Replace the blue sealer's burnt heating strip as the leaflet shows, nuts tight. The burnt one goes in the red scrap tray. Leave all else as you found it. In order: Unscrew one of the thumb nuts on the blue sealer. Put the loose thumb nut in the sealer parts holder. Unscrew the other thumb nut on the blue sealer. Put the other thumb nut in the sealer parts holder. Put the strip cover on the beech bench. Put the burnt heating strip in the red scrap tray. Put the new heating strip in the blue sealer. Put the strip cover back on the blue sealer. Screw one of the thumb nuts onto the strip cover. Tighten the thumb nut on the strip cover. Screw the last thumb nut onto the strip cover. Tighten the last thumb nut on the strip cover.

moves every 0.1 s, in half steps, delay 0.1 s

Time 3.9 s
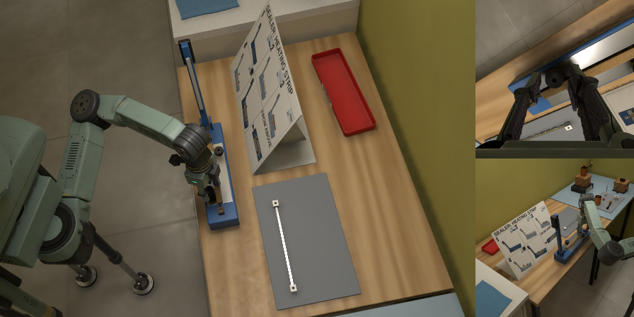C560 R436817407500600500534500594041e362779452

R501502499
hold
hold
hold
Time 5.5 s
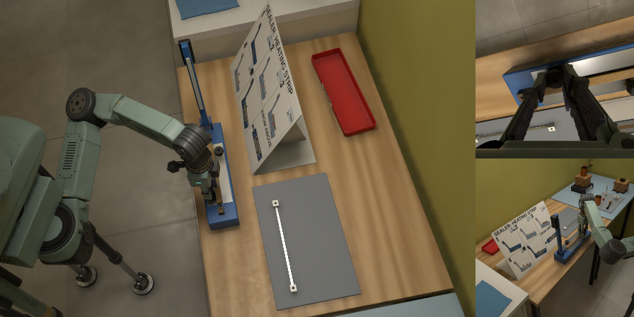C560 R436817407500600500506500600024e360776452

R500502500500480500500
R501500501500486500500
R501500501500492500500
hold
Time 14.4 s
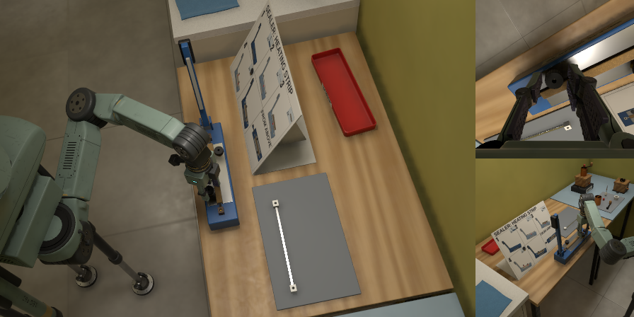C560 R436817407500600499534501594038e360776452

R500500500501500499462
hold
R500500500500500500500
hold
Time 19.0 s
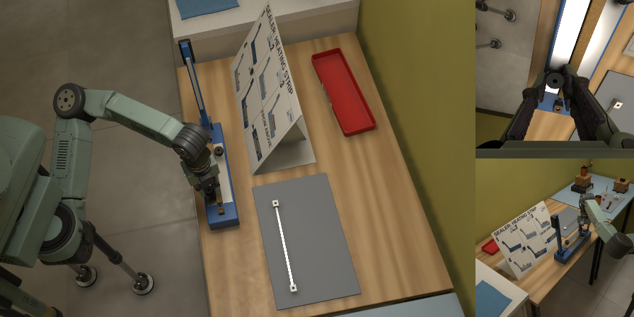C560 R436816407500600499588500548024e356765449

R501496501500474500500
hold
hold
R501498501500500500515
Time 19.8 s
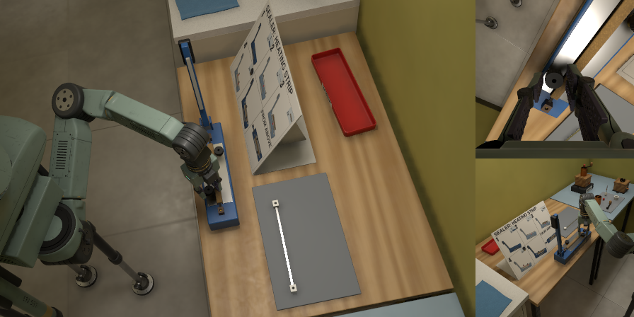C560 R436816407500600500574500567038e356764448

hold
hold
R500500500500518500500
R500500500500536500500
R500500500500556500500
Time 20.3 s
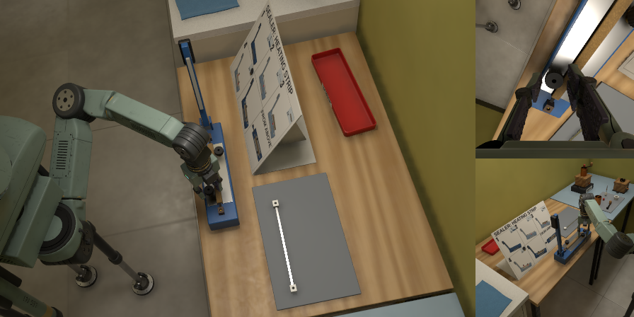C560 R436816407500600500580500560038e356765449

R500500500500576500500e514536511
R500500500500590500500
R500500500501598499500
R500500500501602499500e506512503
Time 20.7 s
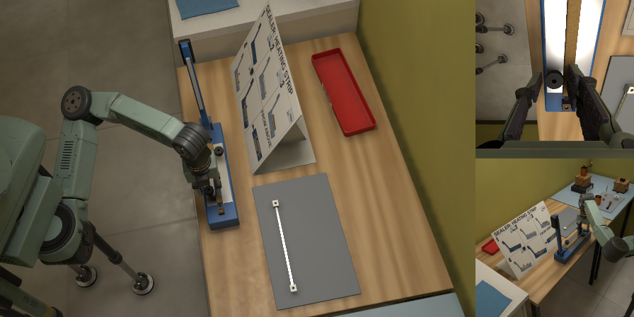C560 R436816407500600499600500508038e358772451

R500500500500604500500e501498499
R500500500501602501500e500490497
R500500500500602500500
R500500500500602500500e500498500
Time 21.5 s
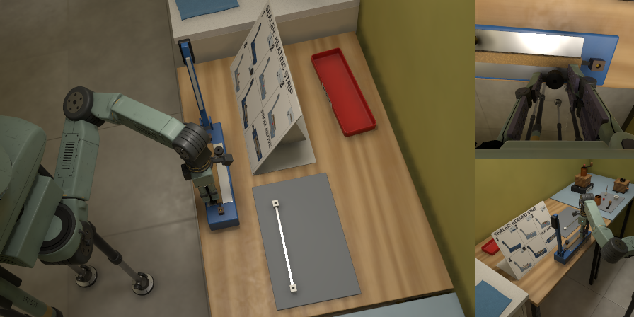C560 R436816407500600500515500401038e359773451

R500500500500604500500e500500500
R500500500500602500500e494494500
R500500500500604500500e500500500
R501500501500604500500e501504501
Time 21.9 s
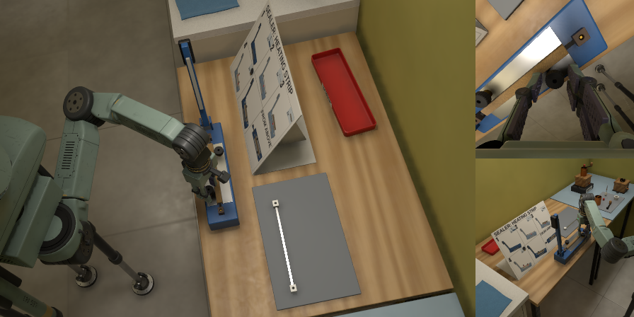C560 R436817407500600500443500418038e359774451

R503500500500602500500e500498500
R501500499500602500500e501504501
R499500499500602500500e497498500
R500500500500602500500e504508501
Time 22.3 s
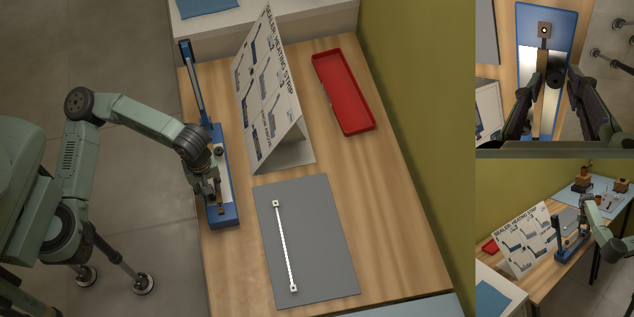C560 R436816407500600500402500479038e360774451

R500500500500604500500e497496500
R500500500500604500500e500502500
R499500501500602500500e496492499
R500500500500604500500e500500500
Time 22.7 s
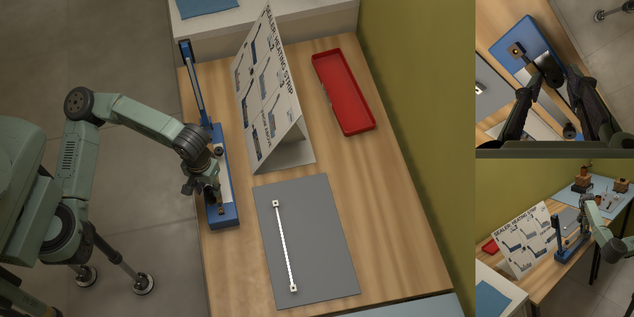C560 R436816407500600500414500551038e359774451

R500500500500604500500e496492499
R500500500500602500500e503504500
R500500500500602500500e506514503
R501500499500592500500e503502500
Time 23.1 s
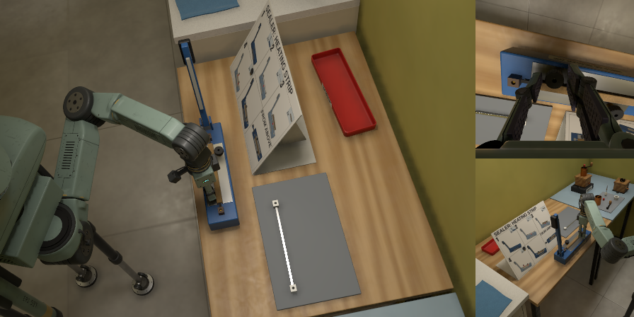C560 R436816407500600500473500596038e359774451

R500500500500584500500e504500499
R500498500500566500500
R500500500500548500500
R500500500500526500500
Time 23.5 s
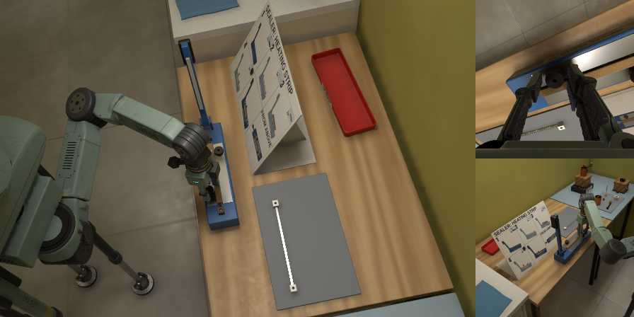C560 R436816407500600499527500596038e360776452

hold
hold
R501500501500498500462
hold
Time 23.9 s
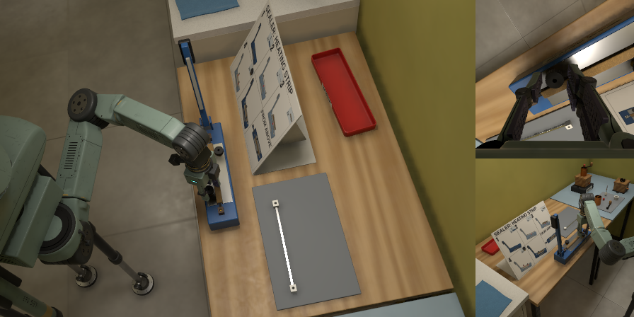C560 R436816407500600499535501594038e361777452

hold
hold
hold
hold
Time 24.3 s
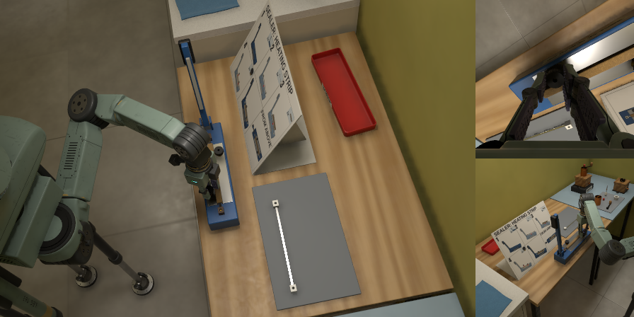C560 R436816407500600499534501594025e361777452

hold
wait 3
R501498501
R500496503503498500500
R500496503503484500500
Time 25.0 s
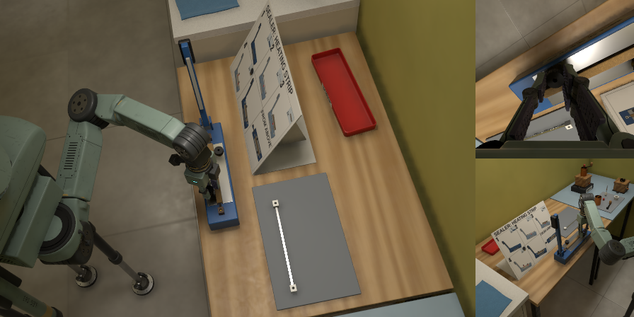C560 R436816407500600499534501594024e361777452

R500496503501464499500
R500496503501442499500
R499496501501426501500e487460490
R499496501501410501500
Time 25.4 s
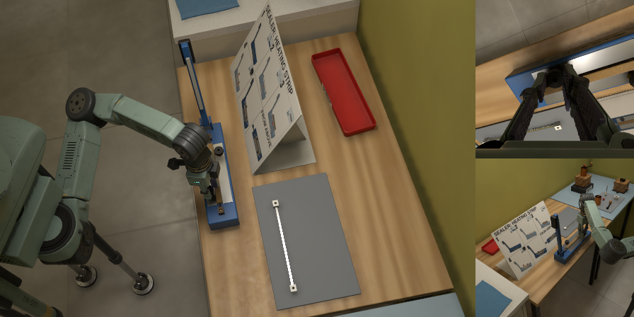C560 R436816407500600499512501599024e360775452

R499494501501400501500
R499496501500396500500
R499496501500394500500e493480493
R499496501500396500500e499490496
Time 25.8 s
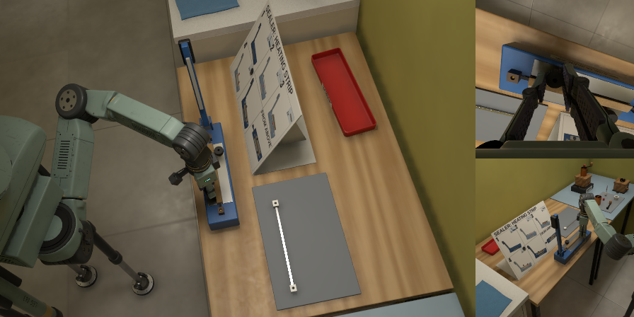C560 R436816407500600500446501584024e356766449

R497496500500396500500e501500499
R499496499500396500500e500494497
R499496499500396500500e501498499
R499496499500396500500e500494497
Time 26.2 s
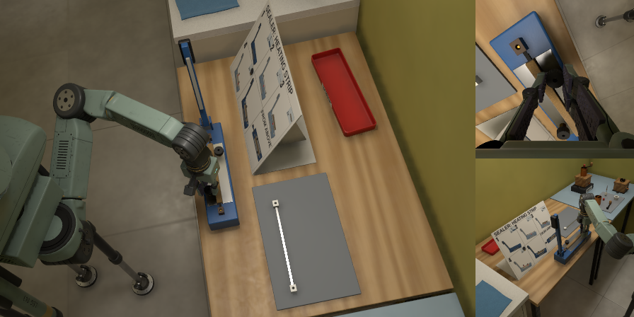C560 R436816407501600500403501524024e356765449

R500496500499400501500e504500499
R501496499499398501500e500494497
R501494499500396500500e503500500
R501496499500396500500e506506503
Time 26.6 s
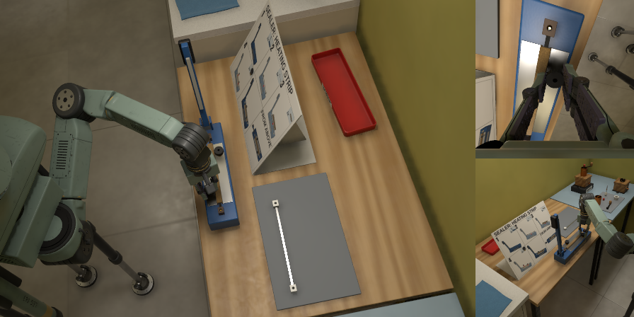C560 R436816407500600500413500451024e356765448

R501496499499396499500e501502501
R501496499499398499500e500500500
R503496497499396499500e500496497
R504496499499396499500e501500499
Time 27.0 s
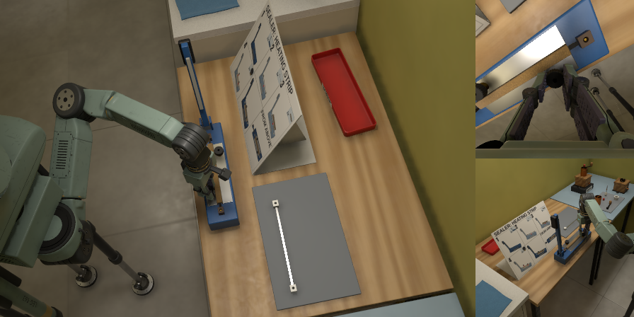C560 R436816407500600500470500405024e356765449

R504496499499396499500e501498499
R504496499500398497500e500500500
R503496500500398497500e499496499
R504496501499398499500e500500500
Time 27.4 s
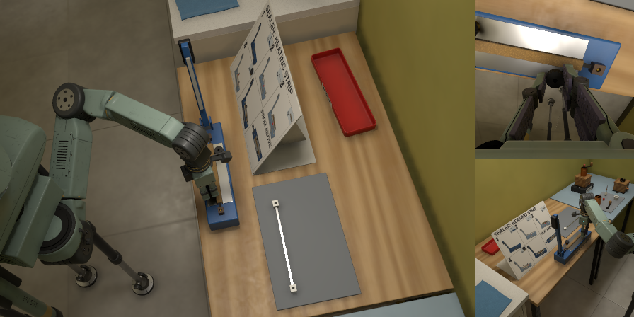C560 R436816407499600500544500410024e356765449

R504496501500396500500e501498499
R504496501501396499500e504508501
R504496501501396499500e499496499
R503496503501398499500e501502501
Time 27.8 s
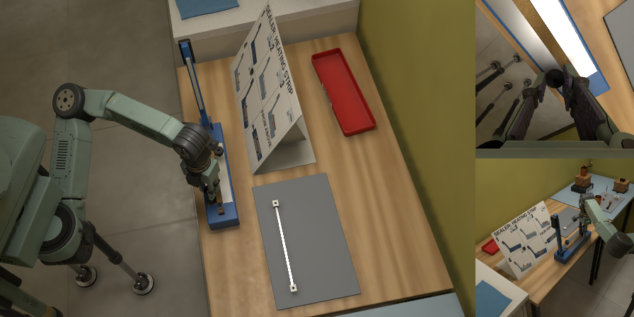C560 R436816407499600500593500464024e356765449

R501496501501400499500e497492497
R501496501501406499500e500500500
R501496501501416499500e500498500
R500496503500434500500
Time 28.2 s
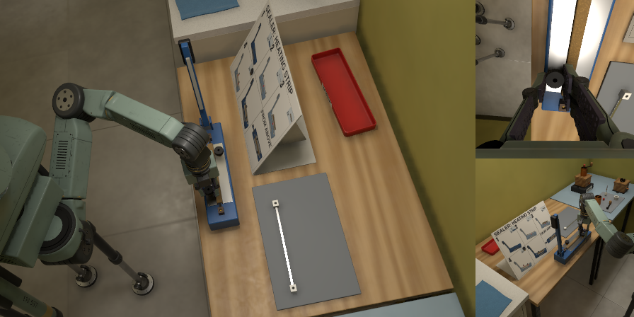C560 R436816407500600500594500535024e356765449

R500496503500452500500e499496499
R500496503500474500500
hold
hold
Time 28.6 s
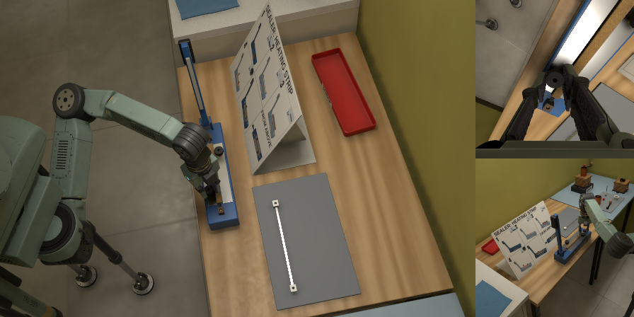C560 R436816407500600499575500566024e356765449

R500498503501500501515
R500500503501500501514
hold
R500502500
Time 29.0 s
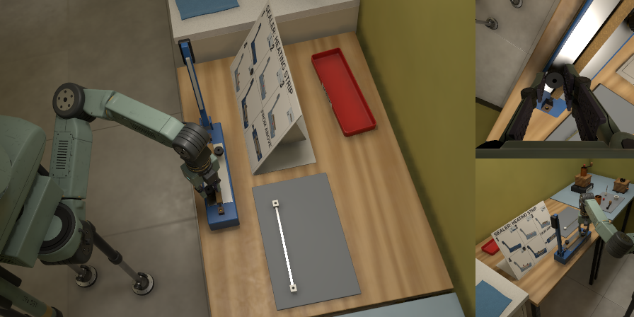C560 R436816407500600500574500567030e356765449

hold
hold
hold
R500500500500518500500
R500500500500536500500
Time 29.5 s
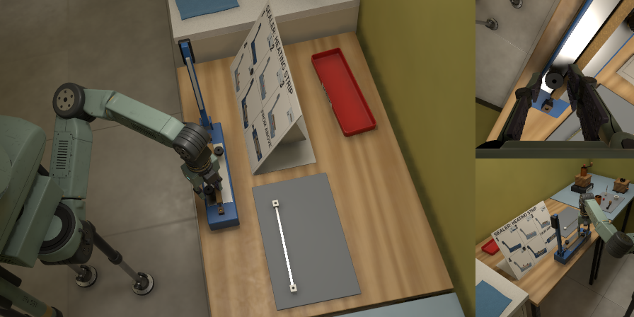C560 R436816407500600500574500567038e356765449

R500500500500558500500e508532511
R500500500500574500500
R501500499500588500500
R500500500500596500500e508520506
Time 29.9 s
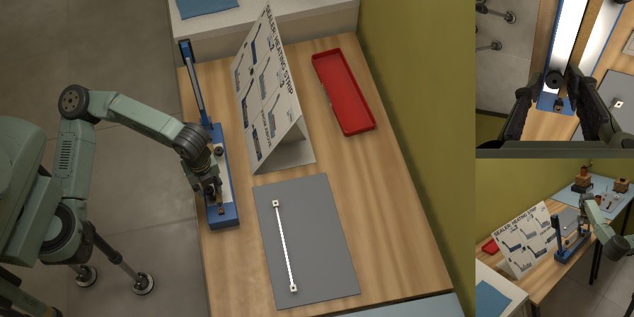C560 R436816407500600500594500533038e358770450

R500500500500600500500e503510503
R500500500500604500500e497498500
R500500500500602500500e497498500
R500500500500602500500e501504501
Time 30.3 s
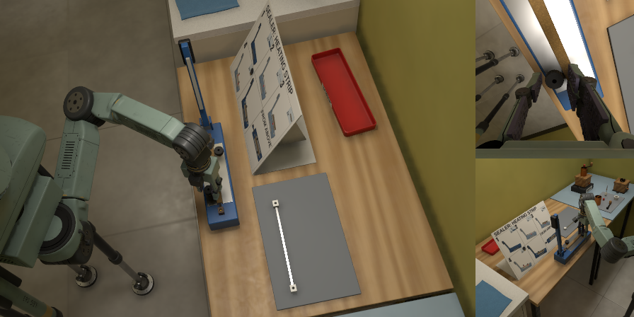C560 R436816407500600500592500462038e359773451

R500500500500604500500e503502500
R500500500500604500500e499502501
R500500500500602500500e494494500
R500500500500602500500
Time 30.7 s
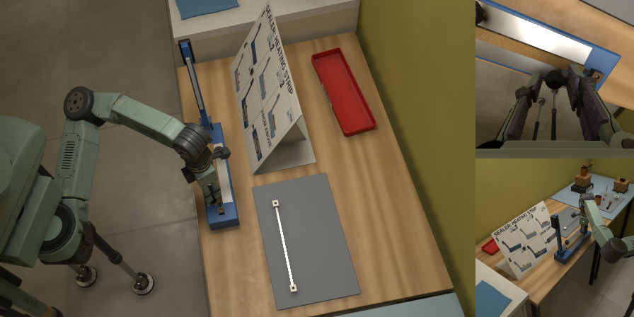C560 R436816407500600500541500409038e359774451

R500500500500602500500e496500501
R500500500500604500500e501506501
R500498500500602500500e496492499
R501500499500602500500e500500500
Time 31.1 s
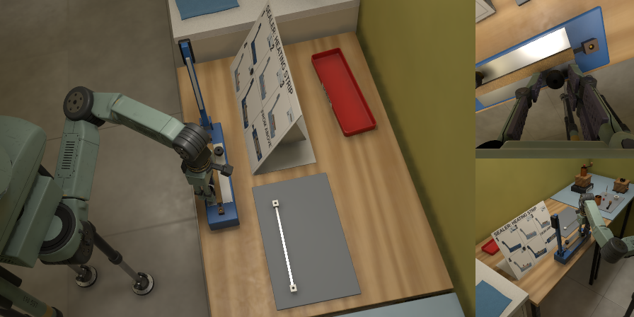C560 R436816407500600500468500405038e359774451

R500500500500602500500e496492499
R500500500500604500500e497504503
R500500500500602500500e500500500
R500502500500600500500e501506501
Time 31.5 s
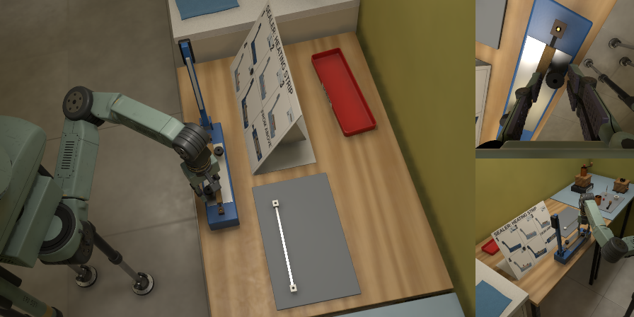C560 R436816407500600500412500453038e359773451

R500500500500604500500e499496499
R500500500500604500500e500500500
R500500500500604500500e501506501
R500500500500604500500e500500500
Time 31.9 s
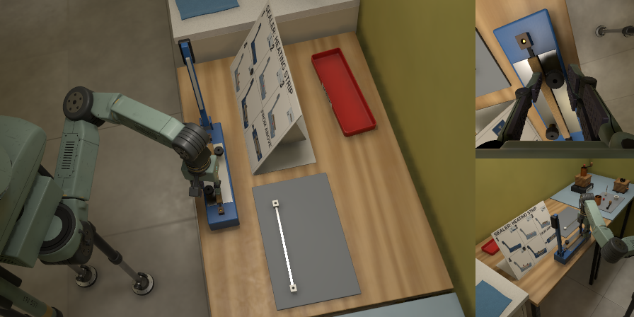C560 R436816407500600500403500525038e359773451

R500500500500602500500e500500500
R500500500500602500500e499494499
R500500500500602500500
R500500500500600500500e499496499
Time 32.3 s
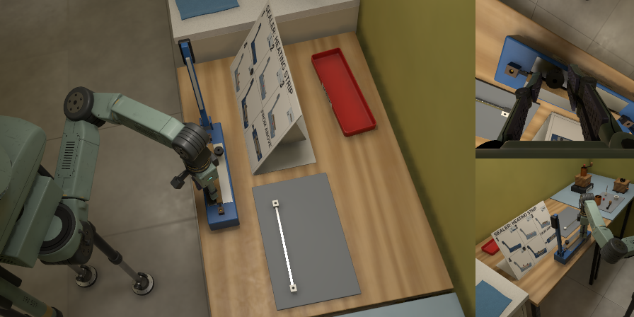C560 R436816407500600500447500585038e359774451

R500500500500594500500e500500500
R499498501501584501500
R500500500500568500500
R501502499500546500500
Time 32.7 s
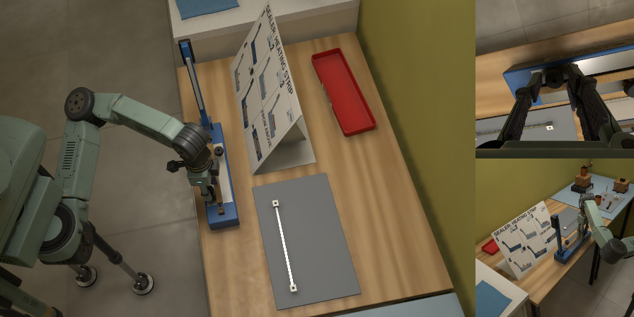C560 R436816407500600500513500599038e360776452

R500500500500526500500e501504501
hold
hold
R500500500500498500462
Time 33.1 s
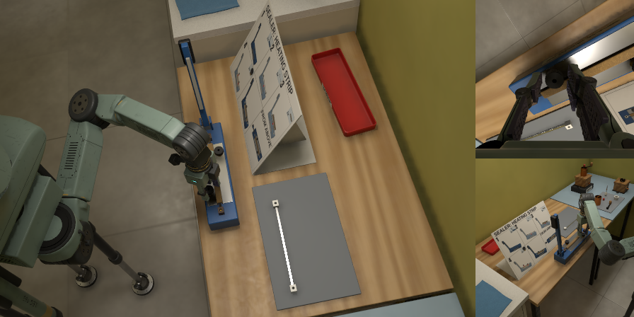C560 R436816407500600500535500594038e361778452

hold
R500500500
hold
hold
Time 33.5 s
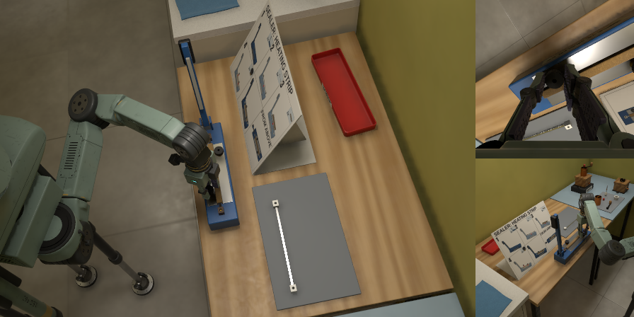C560 R436816407500600499534501594025e361778452

hold
hold
hold
hold
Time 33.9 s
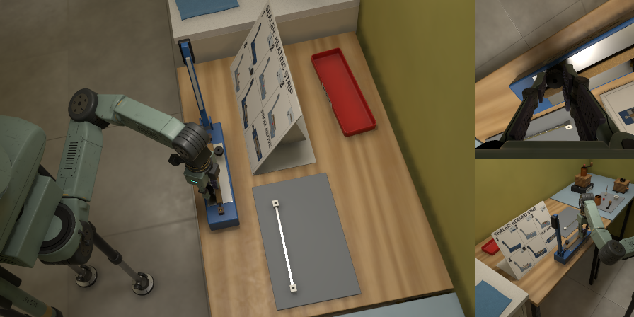C560 R436816407500600499534501594024e361778452

hold
R501498501
R501496501501498499500
R501496501501484499500
R501496501500466500500
R501496501500444500500
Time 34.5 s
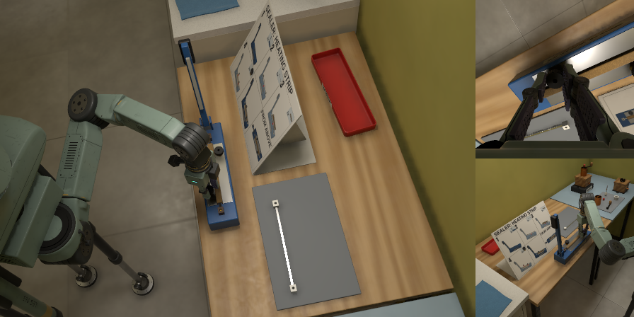C560 R436816407500600500527501596024e361777452

R501496501501424499500
R501496501501410499500e485456487
R501496501500400500500
R501496501500396500500
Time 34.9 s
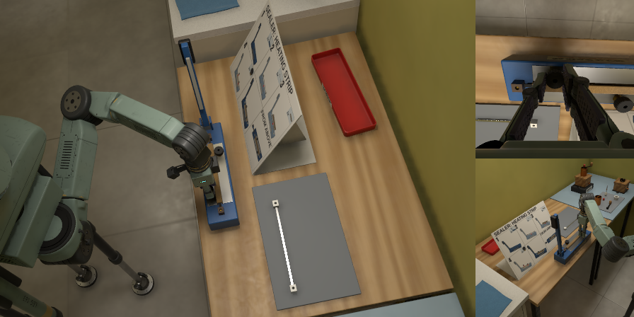C560 R436816407500600500472500596024e358771451

R501496501500394500500e492468489
R501496501500394500500e496480493
R501496501500394500500e500494497
R501496501500398500500e501498499
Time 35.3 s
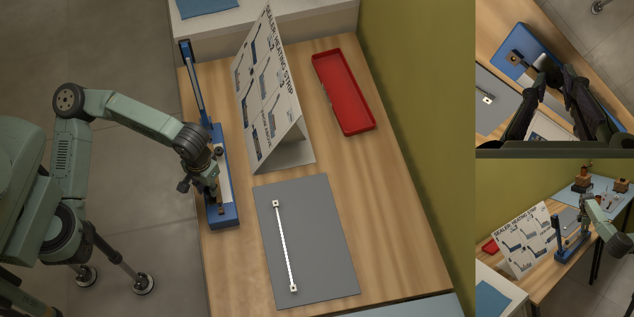C560 R436816407500600500413500550024e356765449

R501496501500396500500e504506501
R501496501500396500500e501496499
R501496501500398500500e503502500
R501496501500396500500e500494497
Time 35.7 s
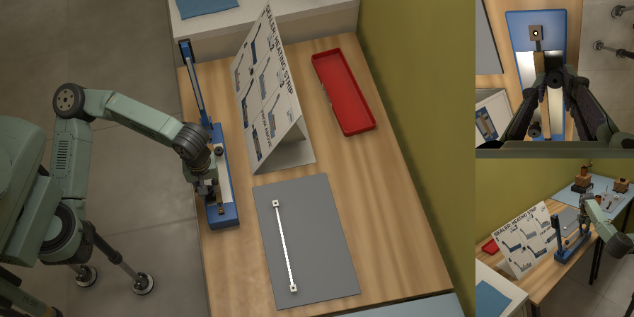C560 R436816407500600500403500478024e356765449

R500496500500396500500e503502500
R500496500500396500500e500492497
R500496500500396500500e503500500
R500496500500394500500e501500499
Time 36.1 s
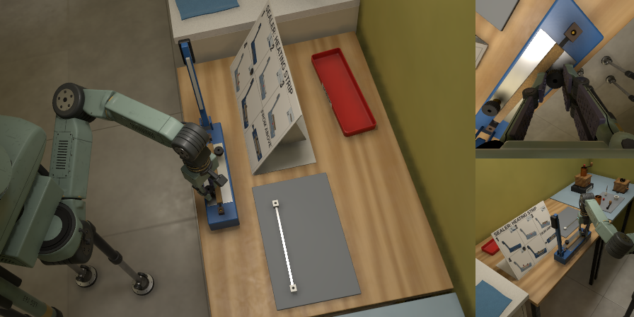C560 R436816407500600500445500417024e356765449

R500496500500398500500e503504500
R500496500500398500500e501496499
R501496499500398500500e503500500
R501496499500398500500e500494497
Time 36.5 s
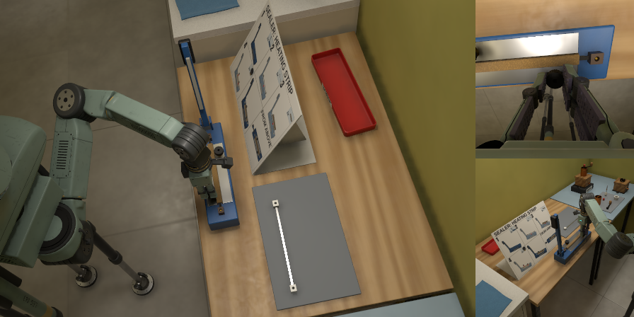C560 R436816407500600500516500401024e356765449

R501496499499396499500e500500500
R501498499499396499500e499494499
R503498500500396500500e500498500
R503498500499396499500e499498499
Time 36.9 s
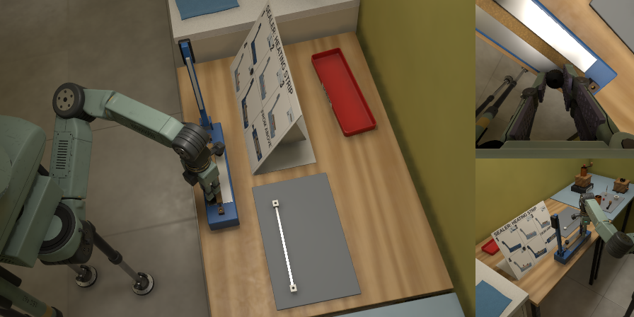C560 R436816407500600500579500439024e356765449

R503496500499396499500e500502500
R503498500500398500500e503506503
R503498500500398500500e501504501
R501498499501406499500e499496499
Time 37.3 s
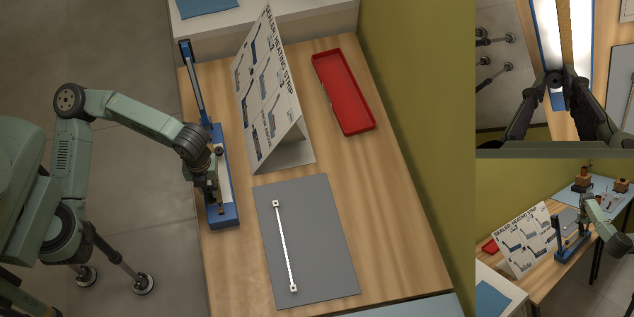C560 R436816407499600500599501511024e356765449

R501496499501416499500e501504501
R501496501500434500500
R501496501499454499500
R501496501500476497500
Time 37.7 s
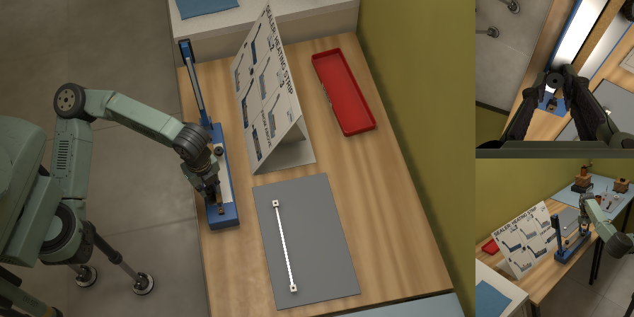C560 R436816407500600500579500561024e357765449

R501496501500492500500
R501496501500498500500
hold
R501498501501500499514
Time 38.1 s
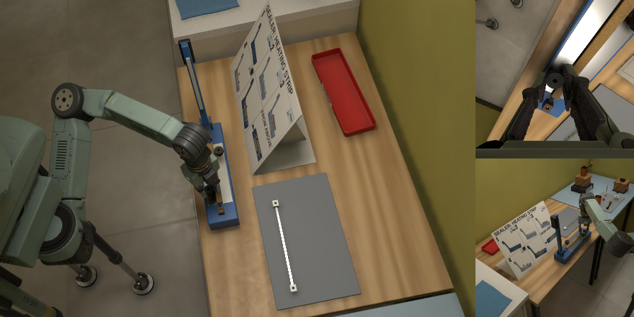C560 R436816407500600500574501567024e356764448

R501498501501502499506
R500500500500502500513
hold
R500502500
